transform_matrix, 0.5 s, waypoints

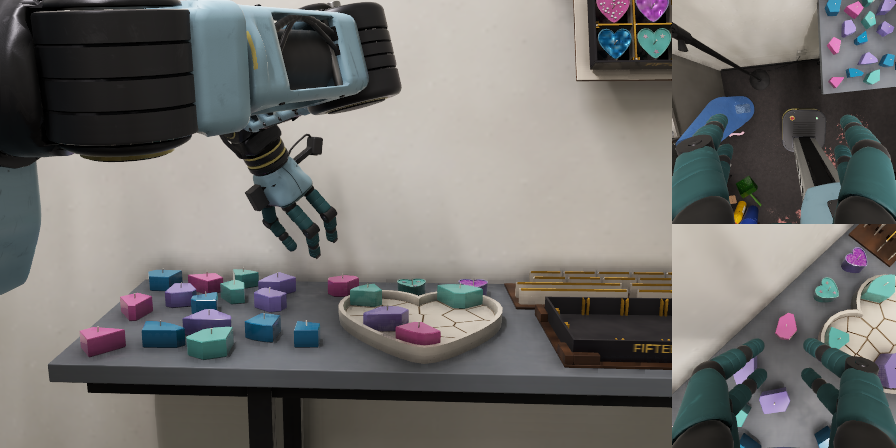R 649 -223 947, 38 -32 -87, -62 -78 1, 39, tips 19 -28 131, 19 28 131, -19 27 131, -19 -27 131. L 323 200 1214, 20 0 -98, 0 -100 0, 112, tips 19 66 131, 19 -66 131, -19 -66 131, -19 66 131. Base. Camera -357 -456 1197, 96 18 -22, 19 -98 -1
right matrix: 0.683 -0.625 0.378 0.649 -0.539 -0.781 -0.317 -0.223 0.493 0.012 -0.870 0.947; gripper: 0.039; thumb: 0.019 -0.028 0.131; index: 0.019 0.028 0.131; middle: -0.019 0.027 0.131; ring: -0.019 -0.027 0.131
left matrix: 0.980 -0.004 0.198 0.323 -0.004 -1.000 0.002 0.200 0.198 -0.003 -0.980 1.214; gripper: 0.112; thumb: 0.019 0.066 0.131; index: 0.019 -0.066 0.131; middle: -0.019 -0.066 0.131; ring: -0.019 0.066 0.131
base: 0.000 0.000 0.000

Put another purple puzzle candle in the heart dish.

right matrix: 0.792 -0.402 0.460 0.693 -0.345 -0.916 -0.206 -0.167 0.504 0.004 -0.864 0.915; ring: -0.019 -0.028 0.131
left matrix: 0.981 -0.003 0.194 0.323 -0.004 -1.000 0.003 0.201 0.194 -0.004 -0.981 1.214
